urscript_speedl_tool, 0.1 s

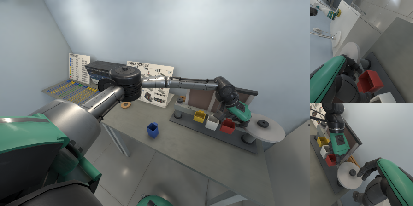R 435 267 151, 0 99 17, -3 -17 98, 35, tips 15 22 125, 24 72 126, 6 72 125, -10 40 66, -21 39 59. L 320 409 302, 8 96 27, -87 -7 49, 33, tips 15 -14 124, 15 -80 125, 6 -44 74, -10 -40 65, -21 -39 59. Base. Head 32 34. Camera 550, -5 65 76, 100 7 0

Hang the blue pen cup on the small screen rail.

speedl(in_tool([0.000, 0.000, 0.000, 0.00, 0.00, 0.00]), a=5) # right
rq_move(161) # right
set_thumb([0.000, 0.000, 0.000]) # right
set_index([0.000, 0.000, 0.000]) # right
set_middle([0.000, 0.000, 0.000]) # right
set_ring([0.000, 0.000, 0.000]) # right
set_little([0.000, 0.000, 0.000]) # right
speedl(in_tool([0.025, 0.033, -0.090, 0.00, 0.00, 0.00]), a=5) # left
rq_move(168) # left
set_thumb([0.000, 0.000, 0.000]) # left
set_index([0.000, 0.000, 0.000]) # left
set_middle([0.000, 0.000, 0.000]) # left
set_ring([0.000, 0.000, 0.000]) # left
set_little([0.000, 0.000, 0.000]) # left
set_base([0.000, 0.000, 0.00])
set_head([0.00, 0.00])
